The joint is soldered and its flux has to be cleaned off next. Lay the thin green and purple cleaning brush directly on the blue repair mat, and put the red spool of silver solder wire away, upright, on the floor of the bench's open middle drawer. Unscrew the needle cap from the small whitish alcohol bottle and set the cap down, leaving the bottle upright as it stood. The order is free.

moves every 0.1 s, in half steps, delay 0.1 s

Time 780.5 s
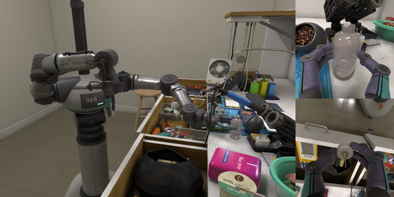C519 R470566407500600500497500600016t500485596i508512596m492513597e416533419 L579583415584505446446499416031t500522595i508480596m492480596e527566490

hold
hold
Rt500511496i500491496m500489495
Lt500477492i500518494m500518494
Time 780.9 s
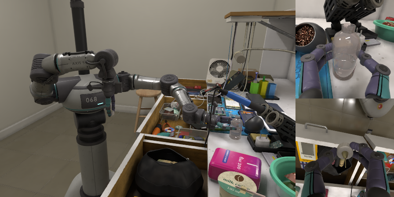C519 R470566407500600500497500600016t500485596i508512596m492513597e416533419 L579583415584505446446499416031t500522595i508480596m492480596e527566490

Lt500498500i500502500m500502500
Lt500501500i500499500m500499500
Rt500512496i500492497m500491497
Lt500500499
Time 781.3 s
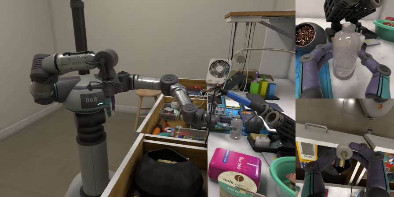C519 R470566407500600500497500600016t500484596i508511595m492512596e416533419 L579583415584505446446499416035t500525596i508479597m492478597e527566490

Li500499500m500499500
Lt500503500i500496500m500496500
Lt500508501i500490500m500490500
Lt500509501
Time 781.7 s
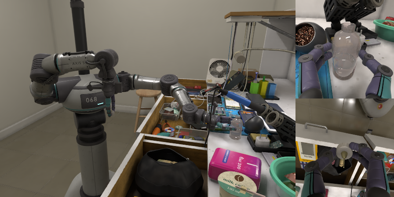C519 R470566407500600500497500600016t500484596i508511595m492512596e416533419 L579583415584505446446500416039t500526595i508476597m492476596e527566490

Lt500505500i500494500m500494500
Lt500501500
hold
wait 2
L477498515
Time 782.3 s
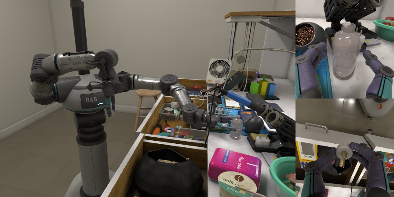C519 R470566407500600500497500600016t500484596i508511595m492512596e416533419 L579583415584505446446500416052t500532596i508469597m492469597e527566490

L449496531
L433492542502504500500
L422490549504510499500
L416488550506514499500
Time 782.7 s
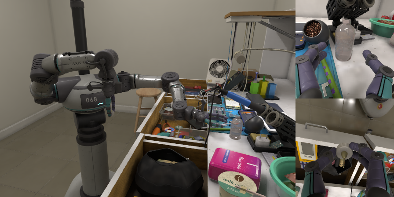C519 R470566407500600500497500600016t500484596i508511595m492512596e416533419 L567582422583506444444501417052t500532596i508469597m492469597e529564498

L414488546510518500500
L411488533510522498500
L407488515510526498500
L406488491510528498500
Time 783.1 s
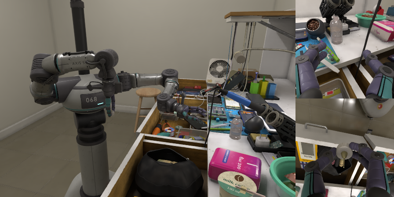C519 R470566407500600500497500600016t500484596i508511595m492512596e416533419 L548580431574509433433506426052t500532596i508469597m492469597e530563511

L410490472507530496500
L414492461507530496500
L415492454507530496500e498492451
L415492452507530496500
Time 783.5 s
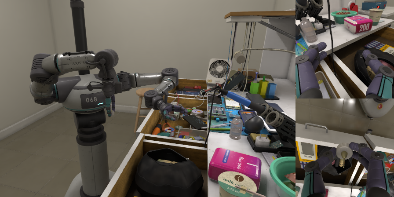C519 R470566407500600500497500600016t500484596i508511595m492512596e416533419 L528578424558512419418512443052t500532596i508469597m492469597e529561508

Rt500513495i500493498 L415492452507530496500
L415492456505530497500
L414492461505528497500
L409492466507528496500
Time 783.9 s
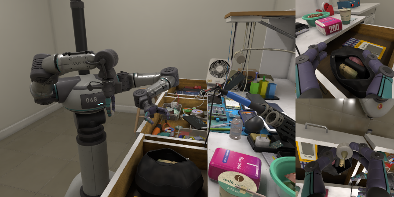C519 R470566407500600500497500600016t500485596i508512596m492513596e416533419 L509576414539515409408517464052t500532596i508469597m492469597e528558496

L406494472507528494500
L407494483505528495500e480490451
L408494488503528495500
L413494494503524495500
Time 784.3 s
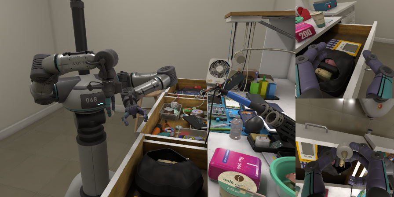C519 R470566407500600500497500600016t500485596i508512596m492513596e416533419 L488575409520518404404522485052t500532596i508469597m492469597e524554484

L420494496503522495500
L434490497503518495500
L451482498502514498500
L473474499
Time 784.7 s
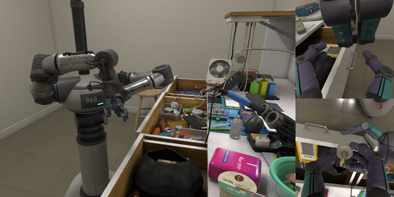C519 R470566407500600500497500600016t500485596i508512596m492513596e416533419 L472573408506520402403526500052t500532596i508469597m492469597e518551475

L492472500
L500480500
hold
hold
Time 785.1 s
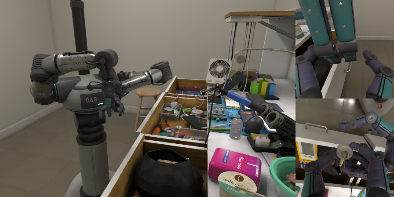C519 R470566407500600500497500600016t500485596i508512596m492513596e416533419 L470569408504520402403525502052t500532596i508469597m492469597e516547475

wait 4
L500502500
hold
hold
hold
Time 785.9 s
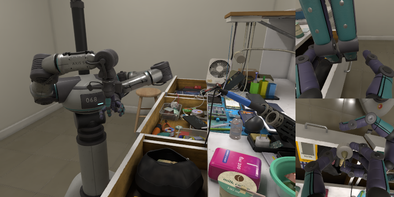C519 R470566407500600500497500600016t500485596i508512596m492513596e416533419 L470569408504520402403525502052t500532596i508469597m492469597e516547475

L500486502502502500500t500496500i500503500m500504500
L500474502t500495500
L498480500502500500500t500481497i500514499m500514499
Lt500499500i500502500m500502500
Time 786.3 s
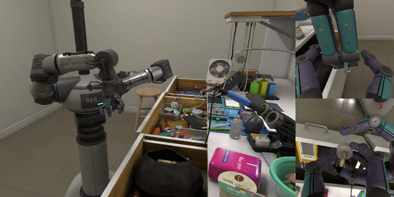C519 R470566407500600500497500600016t500485596i508512596m492513596e416533419 L470566408503521402403525503045t500528596i508471597m492472597e516545476

L500498500t500494500i500506500m500505500
Lt500506501i500497500m500496500
Lt500499500i500502500m500502500
Lt500496500i500505500m500505500
Lt500491500i500509500m500509500
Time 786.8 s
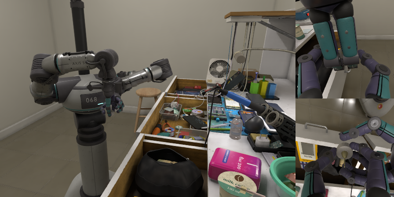C519 R470566407500600500497500600016t500485596i508512596m492513596e416533419 L470565408503521402403526503037t500524596i508476597m492476596e516544476

Lt500490500i500511500m500511500
Lt500497500i500503500m500503500
Lt500494498i500504499m500504499
hold
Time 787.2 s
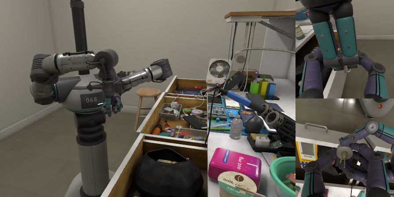C519 R470566407500600500497500600016t500485596i508512596m492513596e416533419 L470566408503521402403525503020t500516596i508485597m492485597e516544476

Lt500492497i500505498m500506498
Li500504499
hold
hold
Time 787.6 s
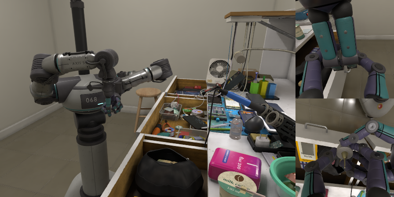C519 R470566407500600500497500600016t500485596i508512596m492513596e416533419 L470566408503521402403525503017t500515595i508489595m492485596e516544476

Lt500492498
hold
Lm500506499
Li500502499
Rt500510497i500494498m500493498
Rt500503499i500498499m500498499
Rt500499500i500501500m500501500
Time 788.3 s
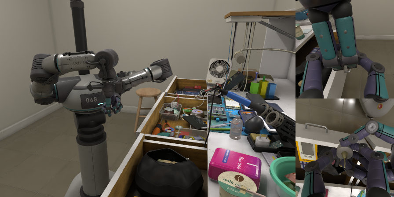C519 R470566407500600500497500600017t500484596i508512596m492513596e416533419 L470566408503521402403525503016t500515596i508490595m492485597e516544476

hold
Rt500499500i500501500
Ri500501500m500501500
Rt500497500i500503500m500503500 Lt500495498i500500501m500505498
Rt500496500i500503500m500504500
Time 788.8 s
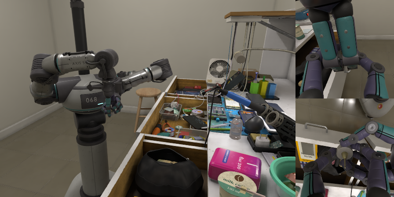C519 R470566407500600500497500600021t500482596i508514596m492515596e416533419 L470566408503521402403525502016t500515596i508489595m492485597e516544476

Rt500497500m500503500 Li500501500
Rt500499500i500502500 Lt500496499
Ri500502501m500501500
Ri500503501m500501500
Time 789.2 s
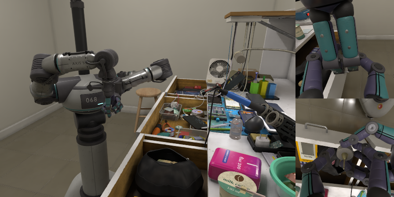C519 R470566407500600500497500600027t500479596i508516596m492518596e416533419 L470565408503521402403525502017t500514595i508489596m492484596e516544476

hold
hold
R494478499m500501500 L512524498500496500500
R485462497 L529544494500490500500
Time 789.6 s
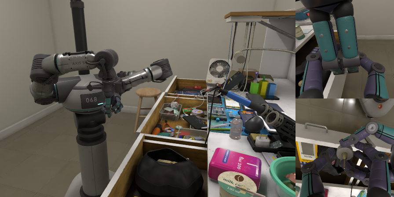C519 R470566407500600500497500600028t500479596i508519597m492519596e416533419 L470566408503521402403526502017t500515596i508489596m492485596e516544476

R468470494 L559538488500480500500e518534507
R452486487 L584524483500470500500e522524518
R446496487 L598516482502466500500e519518521
R446498487 L601514483502466500500
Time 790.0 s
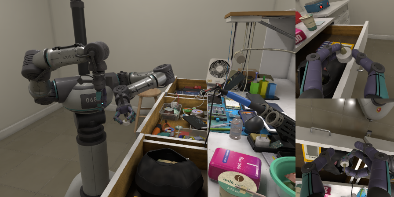C519 R462560405500600500497500600029t500479596i508519597m492520596e410530418 L485574405520522404404525486017t500515596i508489596m492485596e519550477

R453498489 L601516485500464502500
R462498492 L601514485500464502500
R478498494 L602514487502464500500t500495499i500502499
L602514487502464500500
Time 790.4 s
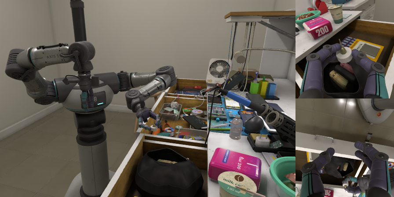C519 R452560403500600500497500600029t500479596i508519597m492520596e400529416 L508577401545523413411525461017t500515596i508489596m492485596e522553481

L602514489500464500500
L602512489500464500500
L602512489500464500500
L600512488500464502500
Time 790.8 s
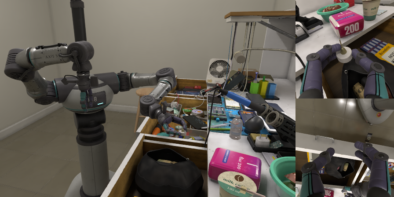C519 R452560403500600500497500600029t500479596i508519597m492520596e399529416 L531580399566523429425525438016t500515596i508490595m492485596e522555480

L594514489500466502500
L585518486500472500500t500494498i500502499m500506499
L568524484500482500500t500493498i500503499m500507499
L550530484500490500500t500494498i500502499m500506499
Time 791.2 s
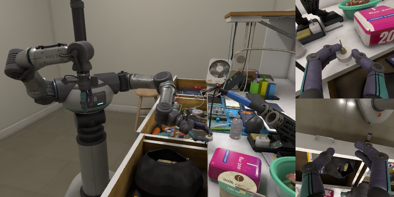C519 R452560403500600500497500600029t500479596i508519597m492520596e399529416 L551584396581524446441525423016t500515596i508490595m492485596e519559474

L536530484t500495499
L524526487
L513516493i500501500
L504504497
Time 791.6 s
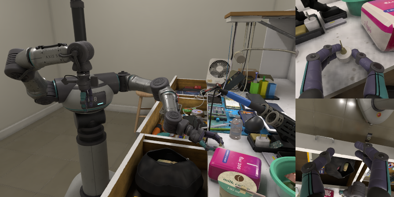C519 R452560403500600500497500600029t500479596i508519597m492520596e399529416 L558590393582524448443525421016t500515596i508490595m492485597e515565468

hold
hold
hold
L500502500
L500506500
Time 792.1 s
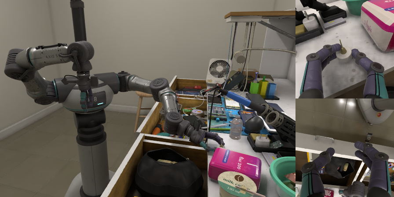C519 R452560403500600500497500600029t500479596i508519597m492520596e399529416 L558590393582524448443525422016t500515596i508490595m492485597e515565468

L500510500
L500508500
hold
hold
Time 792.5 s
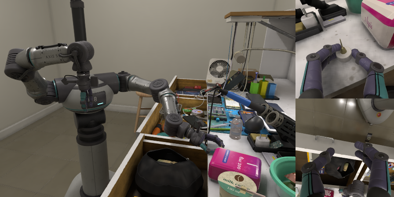C519 R452560403500600500497500600029t500479596i508519597m492520596e399529416 L558592393582524448443525421016t500515596i508489595m492485597e515566468

Lt500496499m500504499
Lt500499500i500501500m500502500
Lt500501500i500499500m500499500
hold
Lt500501500i500499500m500499500
Lt500502500i500498500m500499500
Lt500504500i500497500m500497500
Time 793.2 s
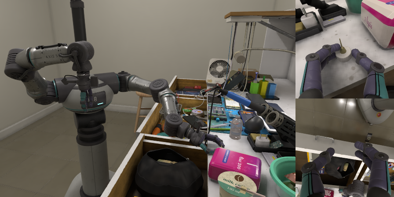C519 R452560403500600500497500600029t500479596i508519597m492520596e399529416 L558592393582524448443525422018t500515596i508488596m492483597e515566468

Lt500509500i500492501m500494500
Lt500514500i500489501m500491500
L498502500t500516499i500489501
Lt500515499m500496500
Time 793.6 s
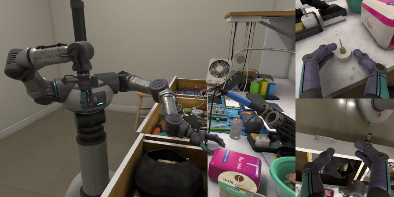C519 R452560403500600500497500600029t500479596i508519597m492520596e399529416 L558592393582524448443525421029t500519596i508482596m492478597e515566468

Lt500514499
Lt500513500i500498500
Lt500513500
Li500499500
Lt500513500
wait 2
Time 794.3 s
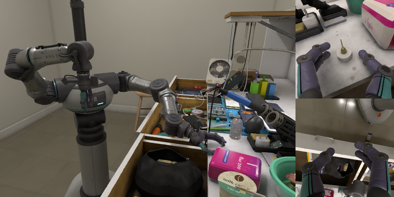C519 R452560403500600500497500600029t500479596i508519597m492520596e399529416 L558592393582524448443524421041t500526595i508474597m492474597e515566468

L483490508
L465476519e522482528
L455464530t500503501e523472534
L450462533t500493501e518468529
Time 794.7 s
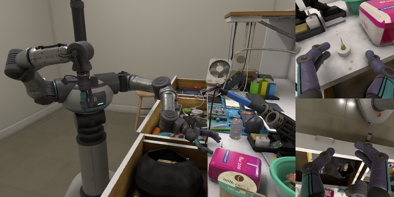C519 R452560403500600500497500600029t500479596i508519597m492520596e399529416 L553588396582524448443524422052t500537595i508474597m492474597e517564471

L453468530t500491501e513472524
R498500500 L458472525t500492500e510482518
L466476521
L473480518
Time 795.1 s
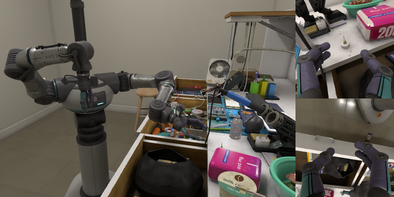C519 R452560403500600500497500600029t500479596i508519597m492520596e399529415 L544582402582524448443525422043t500528596i508474597m492474597e520558476

L484488510
hold
hold
hold
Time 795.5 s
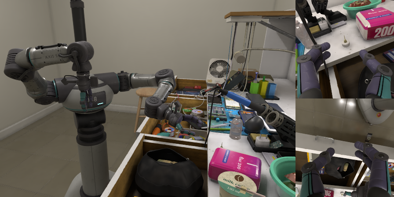C519 R452560403500600500497500600029t500479596i508519597m492520596e399529415 L541580404582524448443525421042t500527596i508474597m492474597e521557478

hold
hold
hold
hold
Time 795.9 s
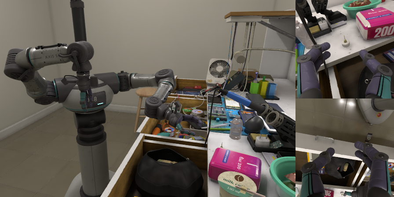C519 R452560403500600500497500600029t500479596i508519597m492520596e399529415 L541580404582524448443525422042t500527596i508474597m492474597e521557478

hold
hold
hold
hold
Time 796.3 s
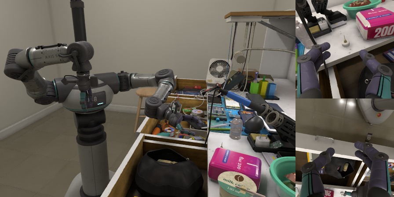C519 R452560403500600500497500600029t500479596i508519597m492520596e399529415 L541580404582524448443525422042t500527596i508474597m492474597e521557478

done
